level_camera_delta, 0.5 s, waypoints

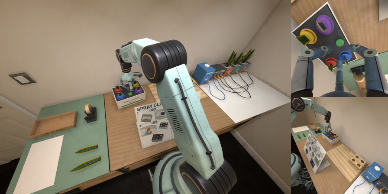R -123 523 537, 0 100 1, -58 0 -81, 43, tips 0 -29 146, 26 15 146, -25 15 146. Base. Head -18 50. Camera 709, 0 77 64, 100 0 0

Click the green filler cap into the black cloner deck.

R528435456500500500501t500500501i500500500m500500501 B500500500 E501500
